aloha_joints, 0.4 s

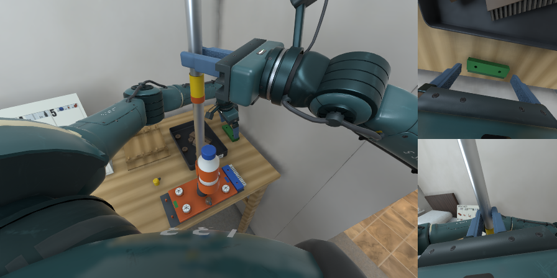R joints 77 11 -68 115 -121 27 -155, 331 211 458, 4 100 -3, 100 -4 0, 21. L joints 71 28 -82 45 83 -66 162, 638 267 47, 17 -12 -98, 56 83 0, 110. Torso joints 356. Base. Head 32 46. Camera 98 42 565, 59 37 -72, 52 -85 0
[1.235, 0.492, -1.430, 0.787, 1.444, -1.151, 2.820, 1.00, 1.347, 0.200, -1.185, 2.002, -2.117, 0.476, -2.701, 0.19, 0.356, 0.000, 0.000, 0.000, 0.551, 0.798]

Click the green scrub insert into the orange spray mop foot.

[1.231, 0.479, -1.427, 0.760, 1.445, -1.145, 2.805, 1.00, 1.346, 0.200, -1.187, 2.001, -2.119, 0.481, -2.700, 0.00, 0.355, 0.000, 0.000, 0.000, 0.551, 0.798]
